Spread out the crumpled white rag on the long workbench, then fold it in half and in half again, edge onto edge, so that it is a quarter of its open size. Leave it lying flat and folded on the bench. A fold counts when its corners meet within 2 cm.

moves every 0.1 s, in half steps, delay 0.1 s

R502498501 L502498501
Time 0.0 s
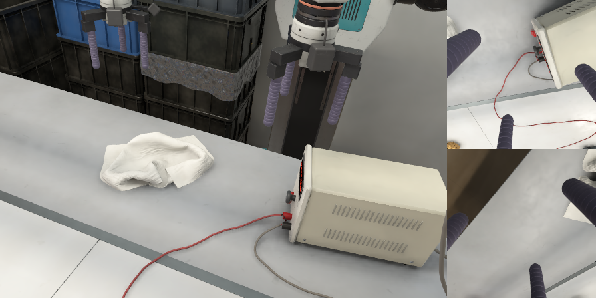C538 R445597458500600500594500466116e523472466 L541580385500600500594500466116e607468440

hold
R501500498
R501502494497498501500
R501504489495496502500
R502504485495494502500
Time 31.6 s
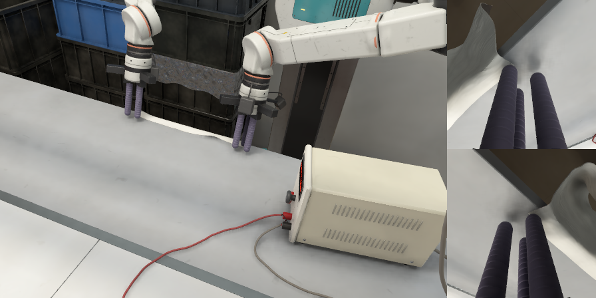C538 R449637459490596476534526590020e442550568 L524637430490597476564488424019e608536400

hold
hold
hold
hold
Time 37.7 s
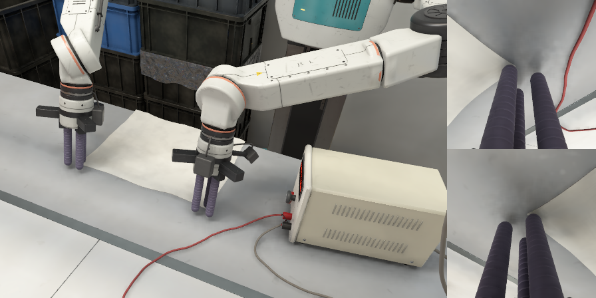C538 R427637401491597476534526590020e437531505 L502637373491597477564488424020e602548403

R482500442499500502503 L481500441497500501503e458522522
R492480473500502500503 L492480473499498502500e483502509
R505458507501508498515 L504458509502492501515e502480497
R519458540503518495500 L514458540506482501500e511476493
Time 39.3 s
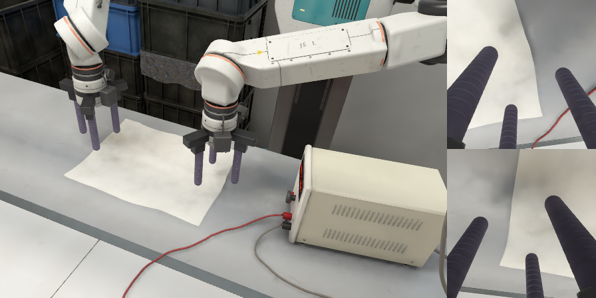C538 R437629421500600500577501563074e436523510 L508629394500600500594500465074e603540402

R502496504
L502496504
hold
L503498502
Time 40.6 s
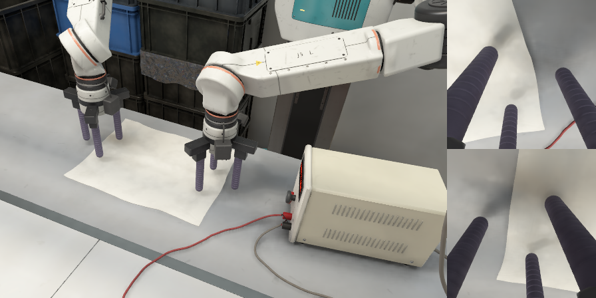C538 R438636422500600500577500563074e436525509 L509636396500600500594500465074e603543402

R506514506 L502514505
R508504502500500500490 L498504503499500502478
R509504500500500500490 L497502505
R507504499500500500490 L496502502500500500487
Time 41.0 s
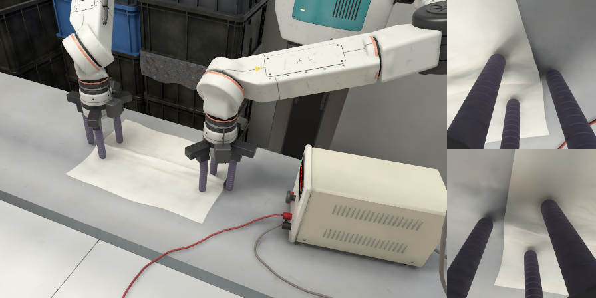C538 R439638423500600500577500563064e436526509 L508638397499600500594501465052e603545403

R507504499500500500490 L495502502
R507504499501500503490 L496502502498500499490
R507504499501500503490 L496502502
R506504501500500500490 L497502501500500500490
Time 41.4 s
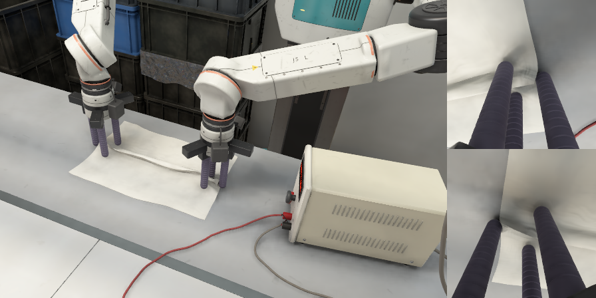C538 R440638422500600500577500564043e436526508 L507638397499600500594501465031e602545403

R507504499500500500490 L496504502500500500490
R506504501500502500490 L498502503500500500490
R509504500500502500490 L498502503500500500490
R506504501502500501490 L496502502498500499494
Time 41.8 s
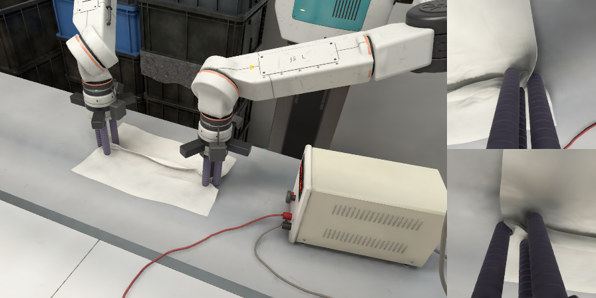C538 R441638421500600500578500563023e437526507 L506638398499600500594501465012e600545404

R506504501501500503490 L499502502498500499494
R502504504499500502493 L502504501500500500495
R502504504500500500494 L502504501500500500495
R501504503500500500495 L502502501501500498495
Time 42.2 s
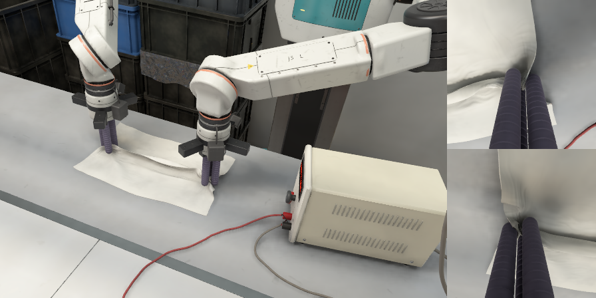C538 R442638421500600500577501563010e437526507 L505638398499600500594501465009e600545404

R501504503500500500495
R501504503502500501495
hold
R501504503500500500500
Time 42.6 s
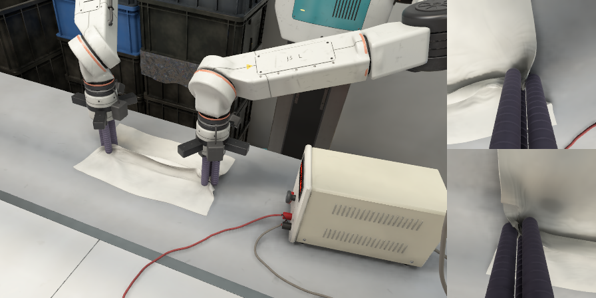C538 R442638421500600500577500563010e437526507 L505638398500600500594500465009e599545404

hold
hold
R501500503487500506500 L503500499485500506500e509494496
R500496500473500512500 L501494498471500511500
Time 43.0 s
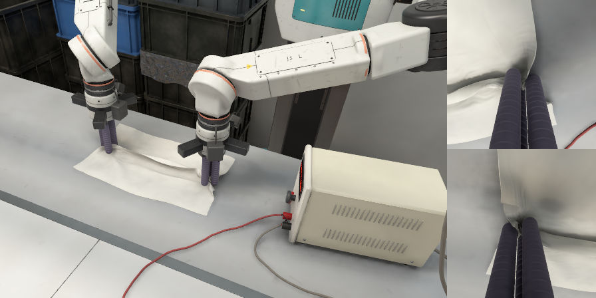C538 R442638421499600499577501563010e437526507 L505638398500600499594500465009e599545404

R502492501465500513500 L500490500465500513500e510474494
R502488501465500513500 L500488500465500513500e506476497
R501482498465500513500 L499482497468500512500
R504472493465500513500 L500472496468500512500
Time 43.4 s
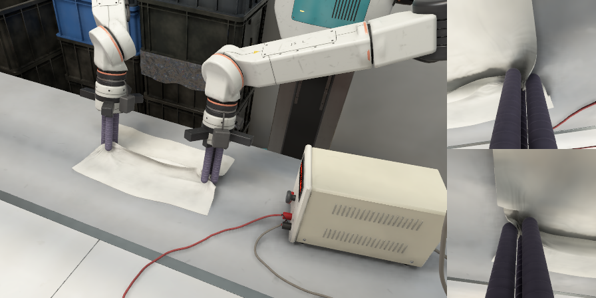C538 R442636421490596474576524560009e434528521 L504636397490596474594500465009e602540403

R503466495467500514500 L500464496465500513500
R499454493467500514500 L498454495465500513500e494464506
R499444490466500511500 L498446492468500512500e494470506
R498436487468500512500 L498438487468500512500e493466508
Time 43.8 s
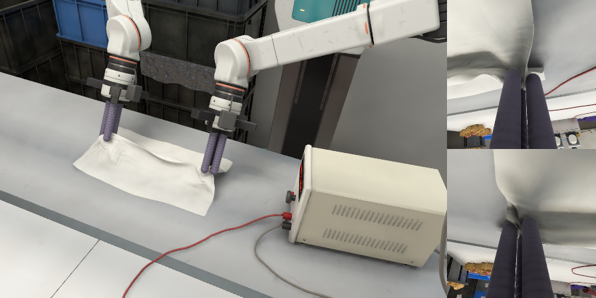C538 R442628419481585451573545551009e433533536 L504628396481585451593500464009e601530404

R495426484471500511500 L496426482472500509500e494456510
R492418477477500508500 L493420475478500506500e500456509
R489420466485500506500 L489420466486500504500e506464506
R486428455491500504500 L486430455491500504500e508476502
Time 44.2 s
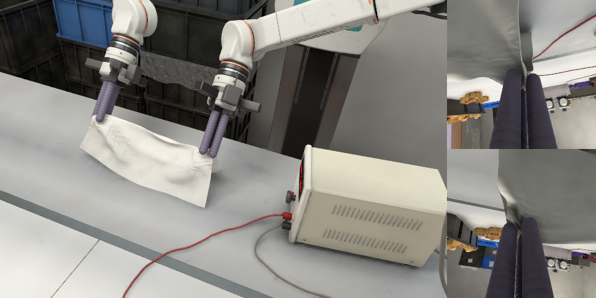C538 R440612415476573436569559541009e435539548 L502612391476573436593500464009e601521405

R485458450 L485458450e504492500
R486486455 L486486455e499510497
R498514495 L498514495e494516499
R513532537 L513532537e490514501
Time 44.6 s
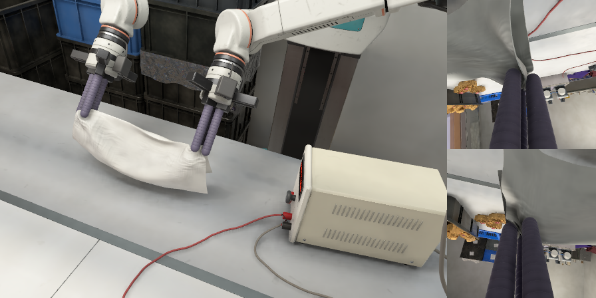C538 R436605405475571434568561540009e434533540 L499605382475571434593500464009e602518405

R523542561 L523544561497500501500e485516503
R525548565 L525550565e479520504
R525558562 L526556560e476526505
R523560557 L526560556e476530505
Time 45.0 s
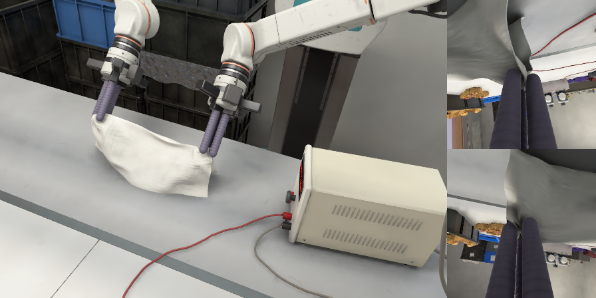C538 R441616418475571434568561539009e435540550 L503616394474570434593500464009e600521406

R523560557 L524560555503500499500e479530504
R523556557503500499500 L525558558e475532507
R522548558508500498500 L525548558506500497500e481528505
R522540558511500497500 L524540559512500495500
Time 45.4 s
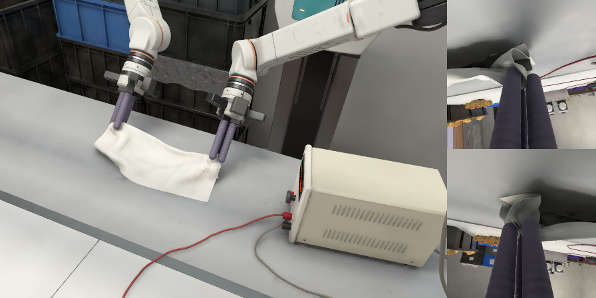C538 R446629430475572435569560540009e438546559 L508629407475571435593500464009e595527407

R522526558514500496500 L523526557515498494500
R518514554515500494510 L523514552514500496510
R512502536509500496504 L518502533508500498504
R503494515503500499518 L511496513504500498517e504504498
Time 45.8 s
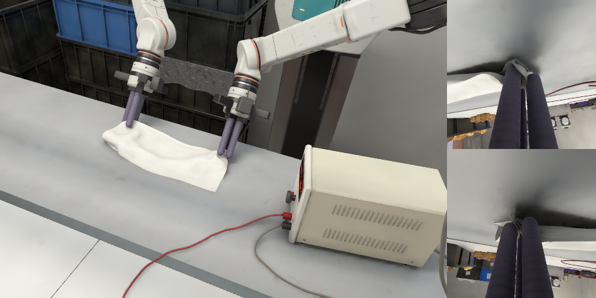C538 R450634442478578442571554546009e442551568 L513634418477578442593500464017e593529408

R500492504 L507492504
R500492504500500500521 L506492501500500500521
R501492507 L508492502
R499488511503500499500 L510488506503500499500
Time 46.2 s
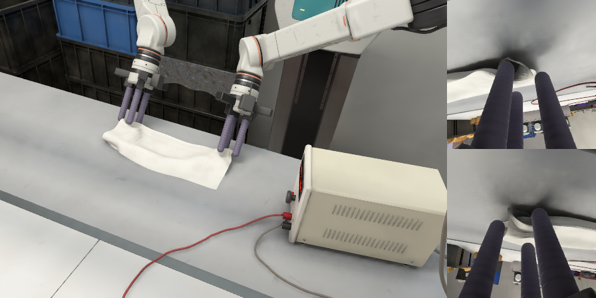C538 R449633443478579442571554546040e443552571 L514633419478579442593500464039e594528407

R499474518511500497500e500486504 L514474515511500497500
R502460529520502493500e501488503 L519460522520500493500
R505452532527500490500e499492502 L522452526526500491500
R500448532528500491500 L524450523527500490500
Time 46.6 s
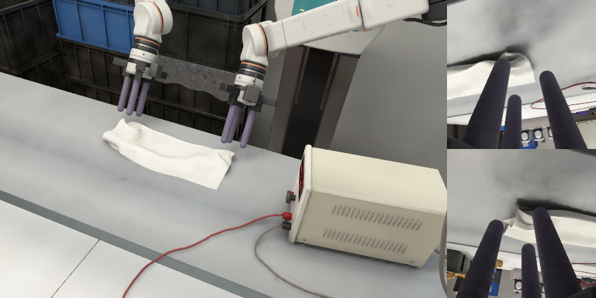C538 R449627448481585451573546551040e445551574 L517627422481585451593500464040e599524406

R496450532529500489500 L526450519529500489500
R490448529531500490500 L529450514529500489500e553486484
R490448526531500490500 L530450512530498487500e550492485
R488446525532500488500 L531450511532498488500e545492489
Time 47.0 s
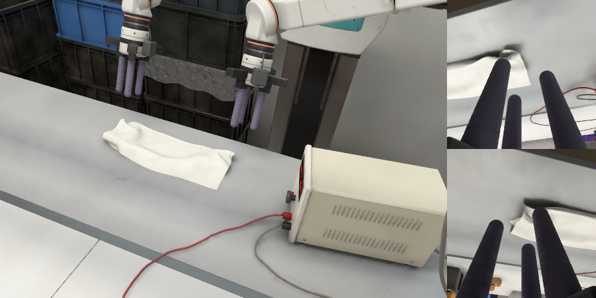C538 R447616455488595470576528559040e443549572 L523616426488595470593500464040e610519403

R491458520526500491500 L522460510524500490500e534492492
R497478510 L510480506
L503494502503500499500
hold
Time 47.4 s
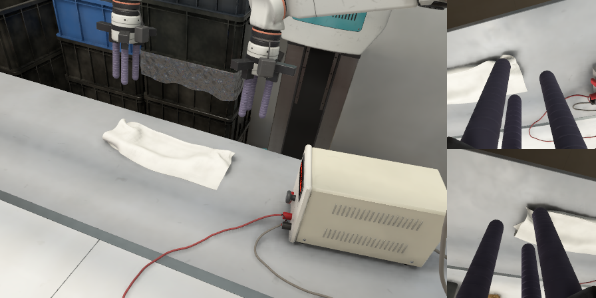C538 R446609458493598484577516562040e441546566 L526609428494598484593500464040e617517401

hold
hold
hold
L503500499
hold
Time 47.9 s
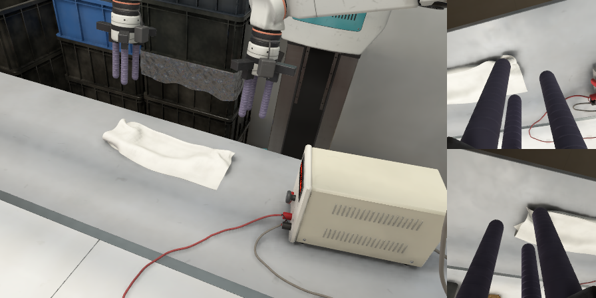C538 R446609458493598484577516562040e440546566 L527609427493598484593500464040e617517401

L503500499
hold
hold
R510516462499486502496 L485516469497512498495
R515536421497474505491 L468536436493526496491e486550492
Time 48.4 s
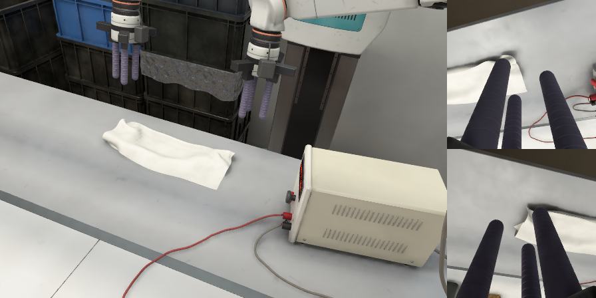C538 R446609458493598484577516562040e440546566 L527610427493598484593500464040e617518401

R516544403498470508500 L460546420493530496500e484562491
R517542404498470508493 L461544418493530496488e485560494
R520540408495468509500 L463542424492530498500e483558497
R519540410495470509496 L463540428492530498496e481552501
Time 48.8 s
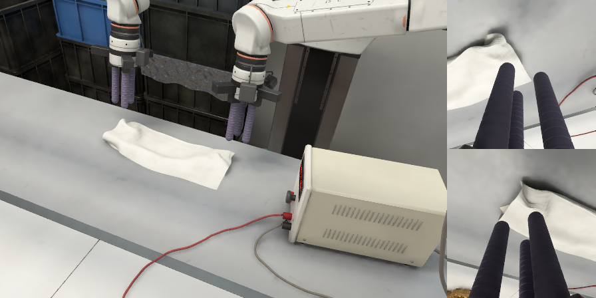C538 R448619438493598482561519577026e434538545 L518619411493598481584495446026e614529399

R517538413495472509500 L463540431492530498500e475550504
R516540419495474509500 L468540434492528498500e477548503
R513540436496478507500 L474540449494522499500
R512538454497484505500 L482538462494514499500
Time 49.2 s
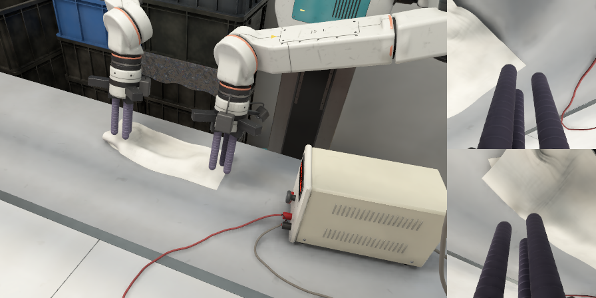C538 R451628419491597478542524587022e433536524 L510628396492597478570490429022e609539400

R508536474496490502500 L489538478496508500500e487536506
R503534490497496501497 L495534493497504501497e493534505
R503520499499500502497 L501520498499502502497
R503504499500500500500 L502504501499502502497
